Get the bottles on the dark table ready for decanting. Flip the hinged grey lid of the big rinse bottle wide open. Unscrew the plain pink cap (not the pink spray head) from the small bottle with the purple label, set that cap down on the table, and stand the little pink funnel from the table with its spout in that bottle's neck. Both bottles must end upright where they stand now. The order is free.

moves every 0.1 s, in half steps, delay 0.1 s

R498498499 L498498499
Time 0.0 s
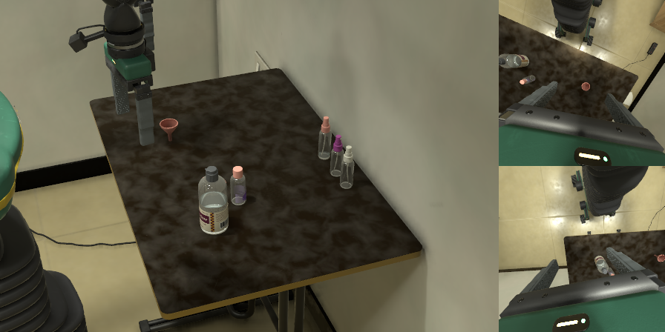C535 R448688552500600500452500588110e379588528 L435698664500600500452500588110e368604633

B505500497
B518500488
R502498501 L502498501 B533500478
B542500472
B543500472
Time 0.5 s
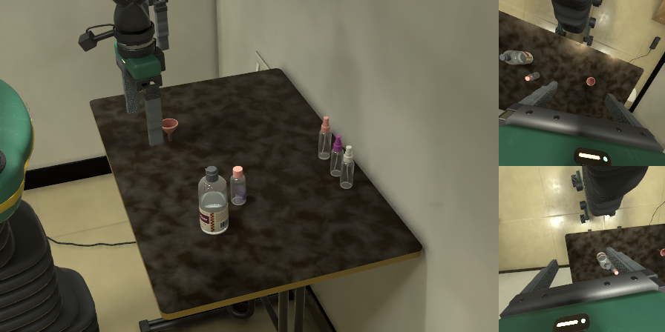C535 R455687551501600500456500590110e385588531 L447698664500600500457500590110e377604636

B536500477
B521501486
hold
hold
hold
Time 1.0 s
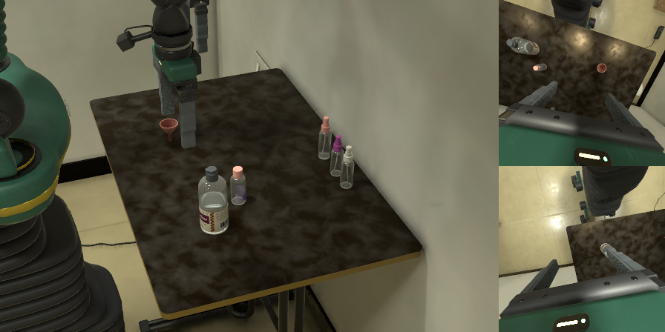C535 R467688550499600500462500592110e396588534 L466698664499600500462500592110e395603640

hold
hold
hold
hold
hold
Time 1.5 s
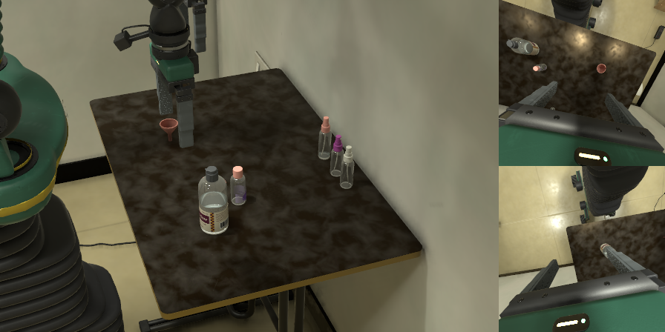C535 R467688551500600500462500592110e396588534 L466699664500600500462500592110e395604640

hold
hold
R504510512 L499518480490486501500
R508522524500502500489 L496540455476470501500
R511528534 L494558436463454502500
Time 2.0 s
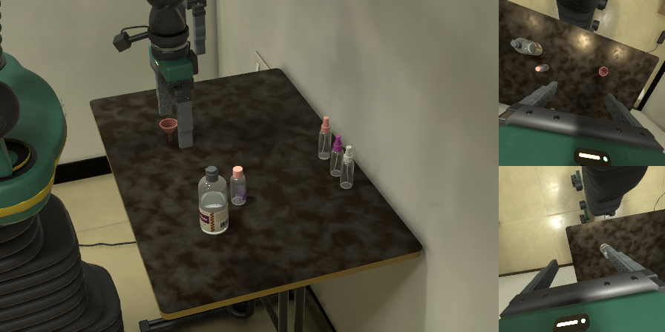C535 R467690553500600500462500593107e398589536 L465702659500600492452507588110e396605641

R511530538500502500479 L495564427455444504500
R511534541 L496562426452438504500
R512534539501502498485 L497558428450438503500
R512532537501502498500 L499554432450438503500
R510530535501502498486 L500552435451436501500
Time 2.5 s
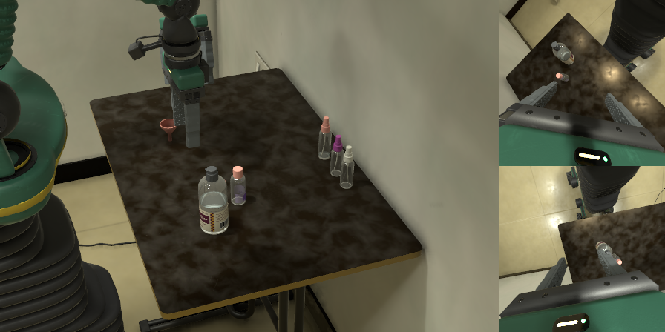C535 R471699562499600500464500593072e406590540 L465718642509590457418531547110e399609648

R511532538501502498500 L501552436451436501500
R513536542501502498490 L501552436448436502500
R515542546500504500500 L501554436448436502500
R517546550 L502556439451436501500
R519550555501502498500 L504556440451438501500e490598599
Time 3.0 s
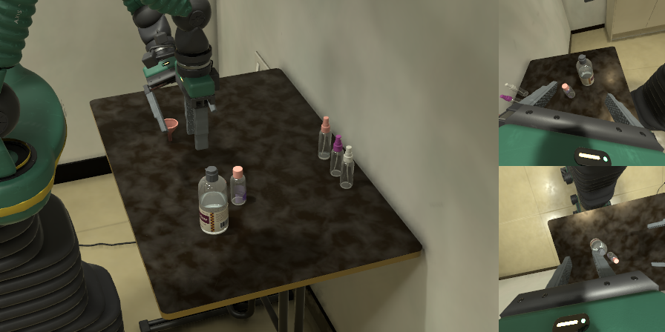C535 R475709573499600499466500594048e416594547 L466733625539565435408534479110e399619664

R519552558501502498500 L502556439450438503500e492624593
R519550555501504498500 L501560436450438503500e503644572
R517546550501502498503 L501564436453438502500e520656539
R515540539501502498500 L501570436463448502500e529656510
R510536528501502498495 L502574439474462502500e530644487
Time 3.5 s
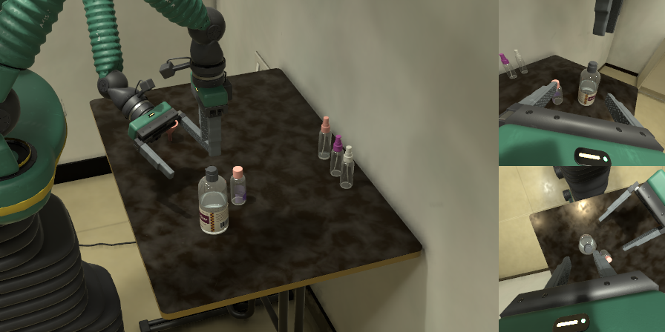C535 R480724589499600499469501595051e429605560 L467752607575537445439506421110e401660683

R506532516 L506562451484476502500
R503528509 L511544469
R502514504 L508522484500496500500
L502506494500498500500
hold
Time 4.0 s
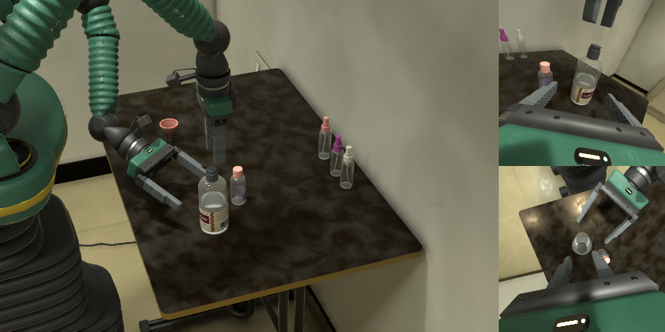C535 R482731592500600499469500595046e432609563 L469762599580534451448500415110e405676679

hold
hold
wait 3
R497494498 L498494499
hold
hold
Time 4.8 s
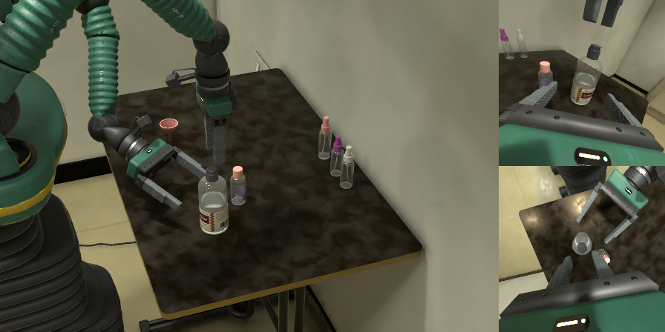C535 R482730592500600500469500595046e432608563 L469762600580534451448500415110e405676679

hold
R492514497500498500500 L516506479
R485530497500496500495 L535516461500500500495
R488536497 L546522459
R492532497501498498500 L547520464500500500495
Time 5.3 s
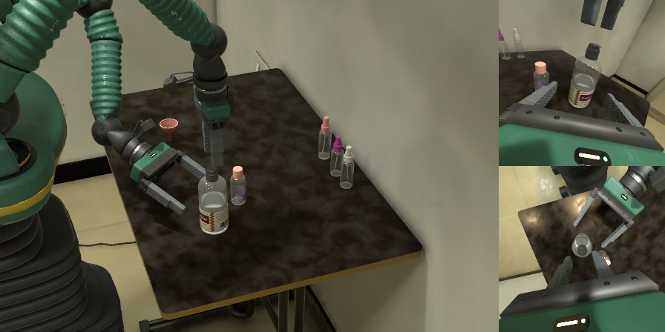C535 R480733592500600499468500595045e433609564 L473763596580534451448500415105e408678676

R496526499501498498495 L541514474
R496522499 L529506481502500501495
R497514498 L515500488
L505498496500500500495
hold
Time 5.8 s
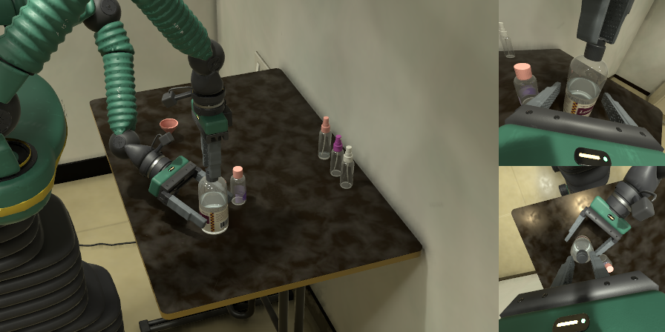C535 R479741591500600500466500594036e435612566 L482767589580534451448500415095e413682669

R497496501500500500495 L497498501500500500495
hold
R498496499500500500495 L498498499500500500495
hold
R498498499500500500495 L498496499500500500495
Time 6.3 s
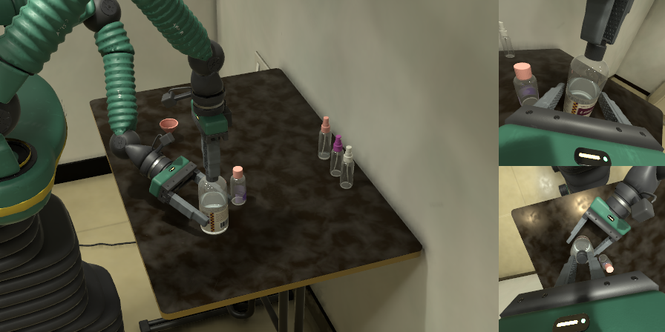C535 R479741592500600500467500594026e435612566 L482768589580534451448500415080e413683669

hold
R498498499500500500495 L498496499501500498495
hold
R498498499500500500495 L498498499500500500495
hold
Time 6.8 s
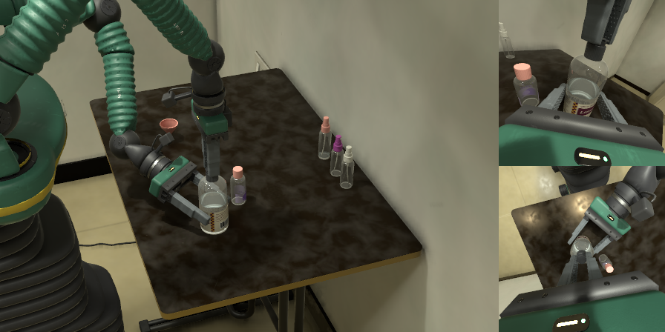C535 R479741592500600500467500594021e435613566 L482767589580534451448500415070e413683669

L498498499500500500495
hold
L498498499500500500495
hold
hold
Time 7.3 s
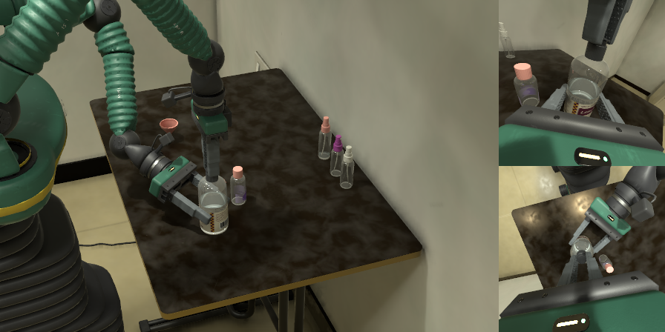C535 R479741592500600500467500594021e435613566 L482767590580534451448500415063e413683669

hold
R503494499
R504488501
R509486501
R512484503
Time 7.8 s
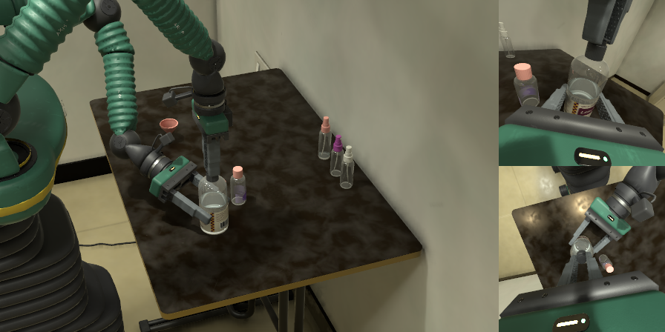C535 R479741592499600499466500594021e435613566 L482767589580534451448500415063e413682669

R516484505 L494500498
R519486508
R519496508
R519504508
R517510507
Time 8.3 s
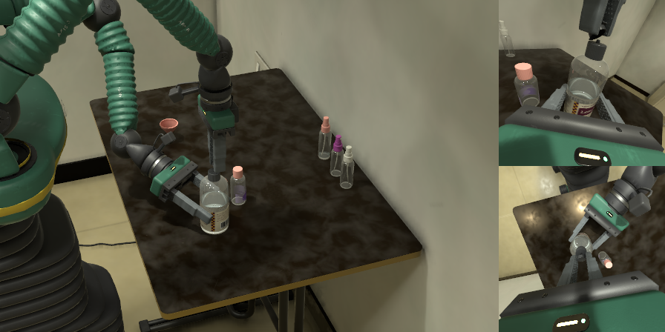C535 R482739593499600499466500594021e436614566 L483767590580535451448498415063e413682669

R513516506
R506518502
R500514500
R498512499
R497510498
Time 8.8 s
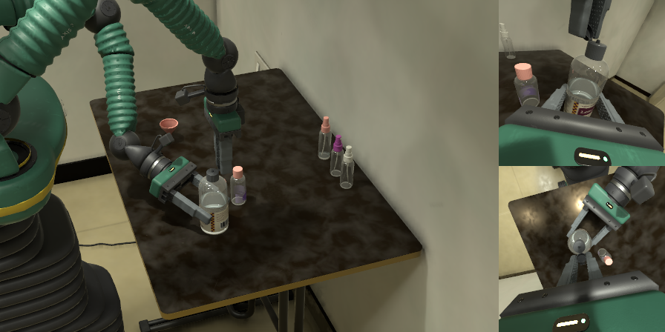C535 R486741594500600500466500594021e438616567 L482767590581533451448500415063e412683669

hold
hold
hold
hold
R495504497500500500516 L497498498501500503521
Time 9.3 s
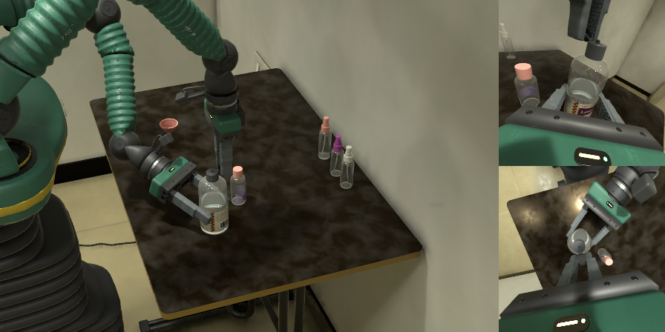C535 R486742594500600500466500594021e439616567 L482767590581533451448500415063e412683669

hold
hold
R497498501
R497482501 L493494503
R498456499 L482490510
